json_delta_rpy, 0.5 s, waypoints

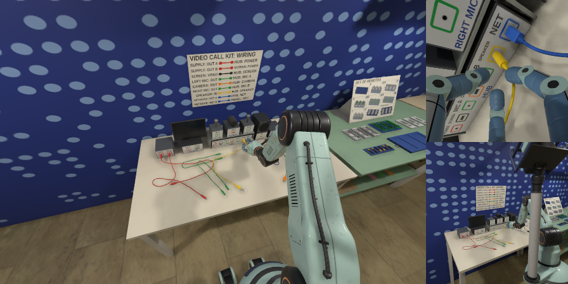R 656 -195 64, 90 -1 -44, -44 5 -90, 21, tips 0 -18 147, 16 10 147, -17 10 147. Base. Head -14 44. Camera 52 190 731, 70 -17 -69, -24 -97 0

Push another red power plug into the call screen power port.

{"arm": {"position": {"x": -54.8, "y": 82.5, "z": 7.9}, "rotation": {"roll": 20.7, "pitch": 22.5, "yaw": -14.5}, "grip": 0.14, "thumb": {"thumb_x": 0.0, "thumb_y": -0.1, "thumb_z": 0.0}, "index": {"index_x": -0.8, "index_y": -1.0, "index_z": -0.7}, "middle": {"middle_x": 0.8, "middle_y": -0.8, "middle_z": -0.4}}, "base": {"forward": 0.1, "left": -0.5, "turn_left": 0.0}}
